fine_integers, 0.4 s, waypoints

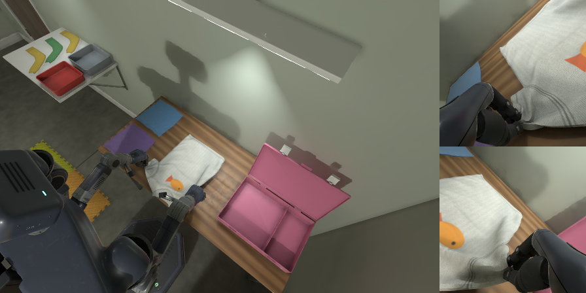R 389 -149 113, 2 0 -100, 99 15 2, 0, tips 15 37 125, 22 51 126, 4 51 125, -12 47 122, -28 49 109. L 386 211 29, 3 0 -100, -99 11 -3, 0, tips 16 -36 125, 22 -51 126, 6 -50 126, -12 -47 121, -28 -49 110. Base. Camera 184 -383 1161, 43 25 -87, 59 -81 6
38907,-14945,11342,20307,23736,266,0,1477,3693,12481,2163,5079,12582,369,5050,12542,-1217,4723,12182,-2784,4904,10915,38572,21082,2878,-20763,23275,-284,0,1557,-3604,12508,2183,-5111,12593,555,-4981,12621,-1202,-4665,12139,-2764,-4861,10954,0,0,0

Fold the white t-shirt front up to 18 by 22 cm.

38720,-11491,12546,19891,24187,332,0,1959,7346,10621,1852,3031,11564,484,4023,11963,-1217,4717,12183,-2784,4951,10911,38310,20847,2563,-20212,23814,-343,0,1976,-7355,10610,1858,-2908,11591,512,-3941,12058,-1202,-4658,12139,-2755,-4857,10954,-13,-1,0
